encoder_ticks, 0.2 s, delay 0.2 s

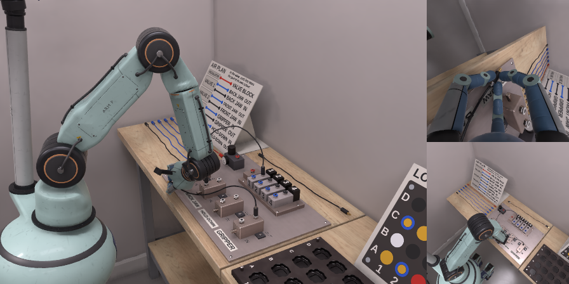R joints 23 31 130 64 59 -115, 316 48 19, 3 79 -62, 82 33 46, 11, tips 0 -13 144, 10 6 143, -14 8 144. Torso joints 255. Camera -279 -1015 755, 53 73 -44, 81 -59 -2
2313,2403,3523,2771,2725,737,11,0,-13,144,10,6,143,-14,8,144,255

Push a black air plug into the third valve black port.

2303,2401,3514,2759,2723,755,24,0,-21,147,17,9,146,-18,10,148,255
